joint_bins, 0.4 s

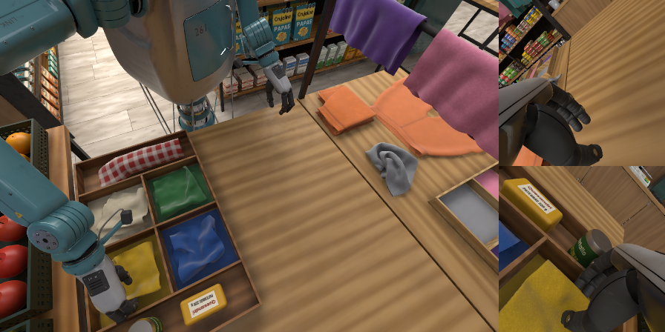R joints 81 95 -111 89 48 -22 63, 379 -642 792, 0 0 -100, 84 -54 0, 31, tips 15 24 124, 21 70 125, 4 69 125. L joints 20 5 -50 127 -14 -96 34, 395 8 852, 9 -2 -100, -97 22 -9, 31, tips 15 -24 124, 21 -70 125, 4 -70 125. Torso joints 275. Base. Camera 602 -534 1379, -26 47 -85, 84 53 4

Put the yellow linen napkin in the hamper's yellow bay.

130 140 141 140 143 116 107 85 128 128 128 128 128 128 128 127 128 128 128 128 128 128 128 128 82 128 128 128 128 128 128 128 128 128 128 128 128 128
